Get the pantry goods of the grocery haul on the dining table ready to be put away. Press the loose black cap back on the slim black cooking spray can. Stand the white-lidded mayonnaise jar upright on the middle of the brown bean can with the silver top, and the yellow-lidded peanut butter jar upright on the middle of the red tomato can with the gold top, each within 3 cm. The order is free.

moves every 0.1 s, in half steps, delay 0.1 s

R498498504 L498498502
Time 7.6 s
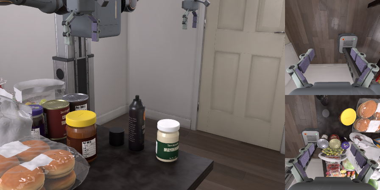C518 R457534495500600500444500417106e384495526 L567535658500600500444500417106e519452719

R498498502
R501500494498502498500
R504502478495506493500e505528494
R510508459491512487500 L500500504
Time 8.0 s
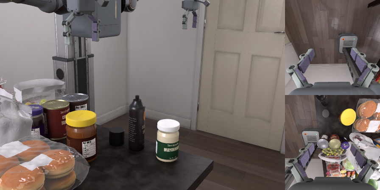C518 R457534495500600500443500418106e384493526 L567535658500600500444500417106e519452719

R516514437488518481500e513576487
R524522420486526477500e519584488
R529528404484532474500
R534536395483538472500
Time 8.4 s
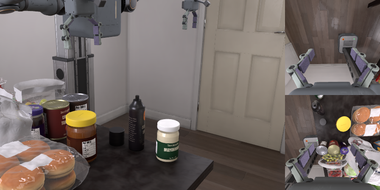C518 R460537485509599494436501423106e385502525 L567535658500600500444500417106e519453719

R543550388483542472500 L498498502
R551564388485546472500
R560576393486548475500
R571590404488548479500
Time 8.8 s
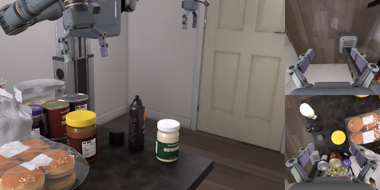C518 R466544468521596484422506438106e393519523 L567535658500600500444500417106e519452719

R584600421491546485500
R600606443493544489500
R615606469496540496500
R629602494496534500500
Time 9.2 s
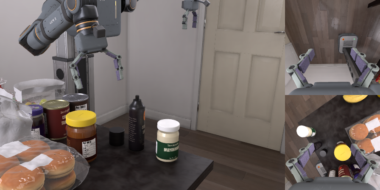C518 R476557457524594476411511456106e410536524 L567535658500600500444500417106e519452719

R637592519495526506500
R641578539495520508500
R642562553495514510500
R635546563495508512500
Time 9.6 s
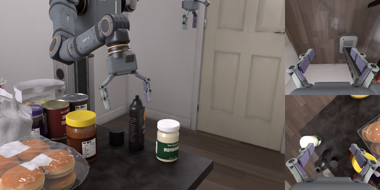C518 R498574457518594472405510471106e433545530 L567535658500600501444500417106e519452719

R624532566493504511500
R610520565493500511500
R591510559491498509500
R568504547
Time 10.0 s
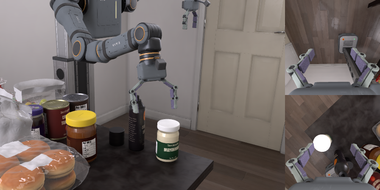C518 R517579466511595469404503474106e452546538 L567535658500600500444500417106e519452719

R543500532496498504500
R522498518
hold
hold
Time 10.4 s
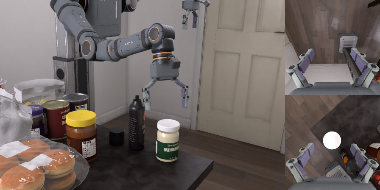C518 R524580471509594467404500473106e460546542 L567535658500600500444500417106e519452720

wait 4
R496496502
hold
hold
hold
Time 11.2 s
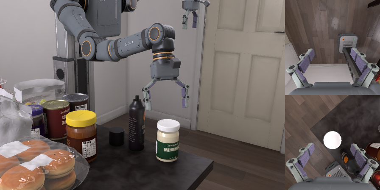C518 R524580471510594467404500472106e460546543 L567535658500600500444500417106e519452720

R498518498
R499538494
R501554490
R501556490
R501548490
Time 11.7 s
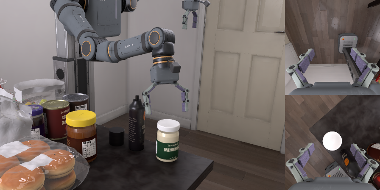C518 R524584470509594467404500472106e460546543 L567535658500600500444500417106e519452720

R499538492
R497524494
hold
hold
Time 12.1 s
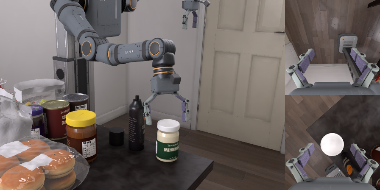C518 R524590469509594467404500472106e460546543 L567535658500600500444500417106e519452720

R498500500500500500460
R498500502500500500460
R498498502500500500460
R498498502500500500460
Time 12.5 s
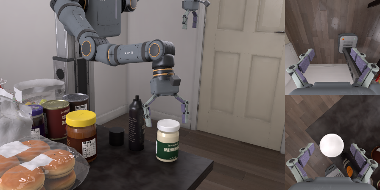C518 R524592468509594467404500472102e460546543 L567535658500600500444500417106e519452720

R498498502500500500462
hold
hold
hold
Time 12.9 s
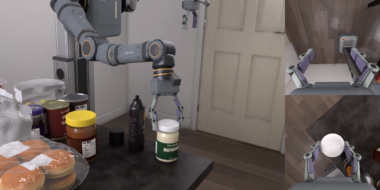C518 R525591468509594467404500472067e460546543 L567535658500600500444500417106e519452720

hold
hold
R496496500 L498496502
R496490500e502488500 L498490502e502488496
R496480500e504476500 L498478502e502478496
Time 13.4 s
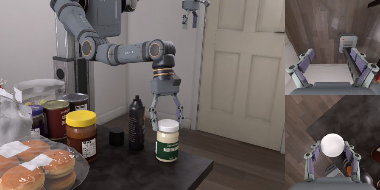C518 R525591468509594467404500472066e460546543 L567535658500600500444500417106e519452720

R496464500e504462500 L496466502e502464496
R498446502e504450500 L496452504e503450494
R498432504e504442500 L496440504e501440492
R498420504e504436498 L496430504e497432492
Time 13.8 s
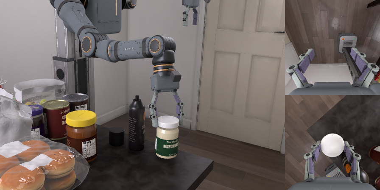C518 R524587468509594468404500472066e460542543 L567530658500600500444500417106e519449720

R498424504e504436498 L498430504e499432490
R498424502e504434498 L498432504e499432492
R498430502e504434500 L498436504e501434492
R498432502e504434500 L498436504e501434492
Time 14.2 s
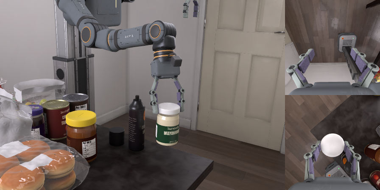C518 R524578468509594468404500472066e460533543 L567521658500600500444500417106e518439720

R498432502e504434500 L498436504e501434492
R498434502e504436500 L496438504e503436492
R498436502e504436500 L496442504e503438492
R498436502e504438500 L496440502e503438492
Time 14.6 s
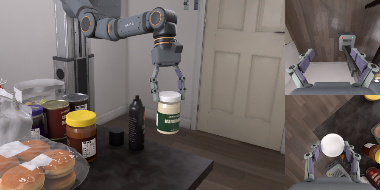C518 R524568468509594468404500472066e460524543 L567511658500600500444500417106e518430720

R498438502e504438500 L498442502e503438492
R498438504e504438500 L498442502e503438492
R498436504e504438500 L498440504e503438492
R498438504e504438500 L496442504e503438494
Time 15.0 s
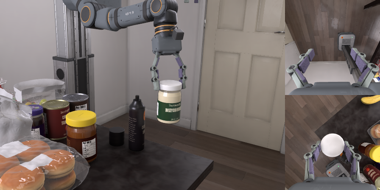C518 R524559468509594468404500472066e460515542 L567501658500600500444500417106e518421720

R498436504e504438500 L496440504e503438494
R496436502e504438500 L496440504e503438492
R496436502e504438500 L498440504e503438492
R496438502e504438500 L498442504e503438492
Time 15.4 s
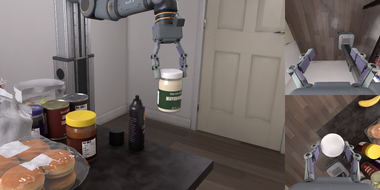C518 R525550468509594467404500472066e460507543 L567493658500600500444500417106e518413720

R498438502e504438500 L498442504e503438492
R498438504e504438500 L496442504e503438492
R498438504e504438500 L496442504e503438492
R498436504e504438500 L496442504e503438492
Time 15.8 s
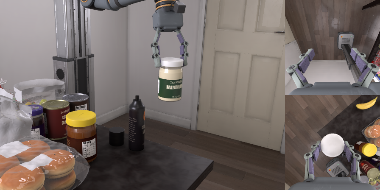C518 R524541468509594468404500472066e460498543 L567484658500600500444500417106e518404720

R496440504e504438500 L496444504e505440492
R496448502e504438500 L496452504e509444495
R496460502e504448500 L498464504e509454495
R498474502 L498478504
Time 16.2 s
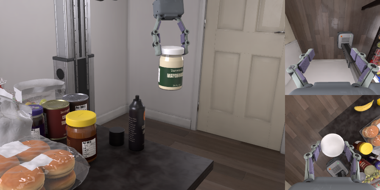C518 R524533468509594468404500472066e460489543 L567476658500600500444500417106e518396720

hold
R498490504
hold
L496496504
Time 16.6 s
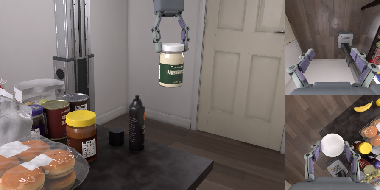C518 R525532468509594468404500472066e460486543 L568475658500600500444500417106e519393720

hold
hold
R480496516498502500500
R461500530498506500500
R435506550498510500500
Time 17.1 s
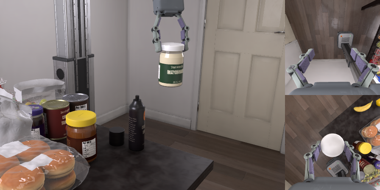C518 R524532468509594468404500472066e460486543 L567474658500600500444500417106e519393720

R412514562500514500500
R392522576500516500500
R380528585502518500500
R375528591502520500500
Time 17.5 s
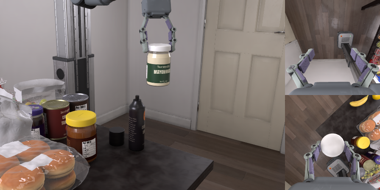C518 R514534476508594466402500478066e448498547 L567475658500600500444500417106e519393720

R375524595502522502500
R374522597502524502500
R373522594502524502500
R371526594502526502500
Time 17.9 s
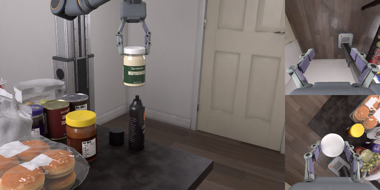C518 R496538490504594465401501489066e428508553 L567474658500600500444500417106e519392720

R371528590502526502500
R373530589502526502500
R375530587502524500500
R375528587502524500500
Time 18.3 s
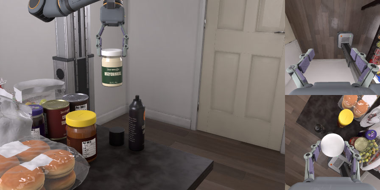C518 R477542503500594465400500502066e406509557 L567474658500600500444500417106e519392720

R377526587502522500500
R381524585502522502500
R386526582502520502500
R398530577502518502500
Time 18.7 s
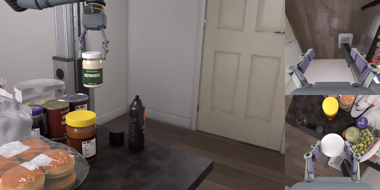C518 R459547516496594465401501514066e382498556 L567474658500600500444500417106e519392719

R411536570504514502500
R432544556504512500500
R450550541502510500500
R470552525
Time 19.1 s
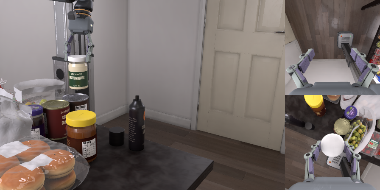C518 R445553526493594466402500522066e370483552 L567474658500600500444500417106e519392719

R483548514
R491538509
R496528504
hold
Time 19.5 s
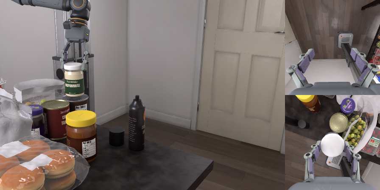C518 R442560529492594467403500524066e368489563 L567474658500600500444500417106e519392719

R500506502
hold
R498504502
hold
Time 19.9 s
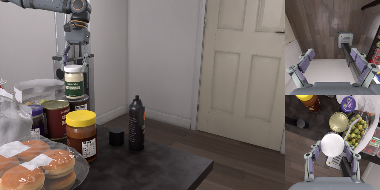C518 R442562529491594466403500524066e369492566 L567474659500600500444500417106e519392719

hold
R498496500500500500500
hold
hold
hold
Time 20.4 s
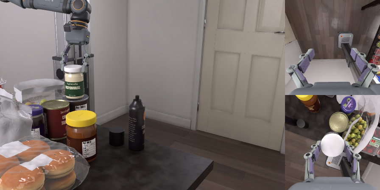C518 R442562529491594467403500524066e369492566 L567475658500600500444500417106e519392719

R498496502
hold
hold
hold
R498498502500500500522
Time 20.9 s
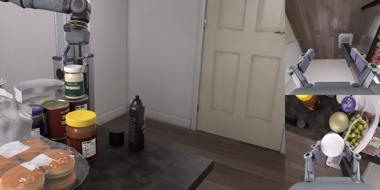C518 R442562529491594467403500524066e369491565 L567474658500600500444500417106e519392719

hold
hold
hold
hold
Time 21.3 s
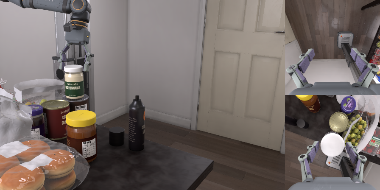C518 R442562529491594467403500524088e369491565 L567474658500600500444500417106e519392719

hold
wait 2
R500480504
R501460506
R512432501500496500500
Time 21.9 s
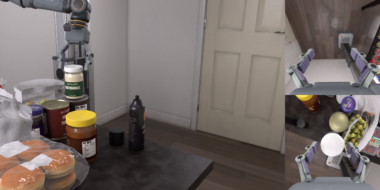C518 R442561530491594467403500524089e369491565 L567474658500600500444500417106e519392719

R527422490500492500500
R554438465500484500500
R580466439500476500500
R602494423502468500500
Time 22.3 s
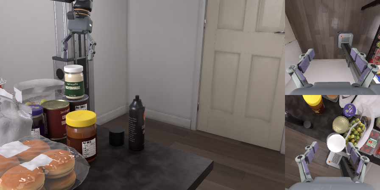C518 R446551527493594466402500520089e370483553 L567474658500600500444500417106e519392719

R614512416500464500504
R622522415500460500500
R623532413498458500500
R612554416498456500497
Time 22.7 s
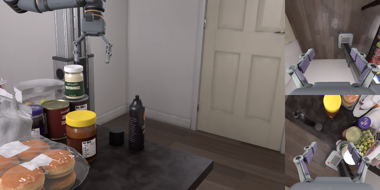C518 R463553514499594466400499502093e385501560 L567474658500600500444500417106e519392719

R596580423498456498500
R568610442498456498500
R542628460498458498500
R523634474498462498500
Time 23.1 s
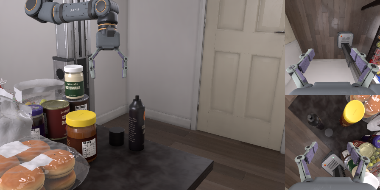C518 R477565502506594467402499480090e403511563 L568475658500600500444500417106e519392719

R510628483498466498500
R505614486498472498500
R503600490498476498500
R503580492498482498500
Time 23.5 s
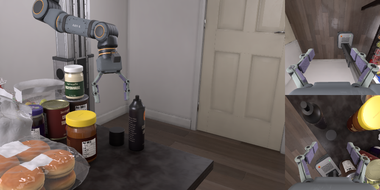C518 R480584499512594469407500463090e409513565 L567474658500600500444500417106e519392720

R503562494498486500500
R500540496
hold
hold
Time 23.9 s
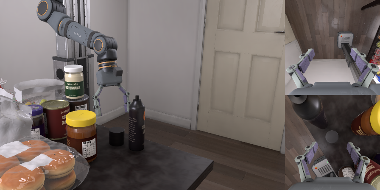C518 R481593498514594469410500457090e414514566 L567474658500600500444500417106e519392719

hold
hold
hold
R502516496
R505536488
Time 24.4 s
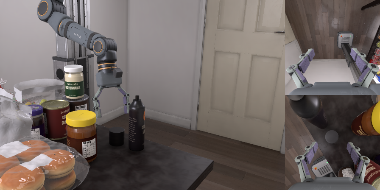C518 R480594498514594469410499456090e414514566 L567474658500600500444500417106e519392719

R510556483
R512568479
R514566481
R511560485
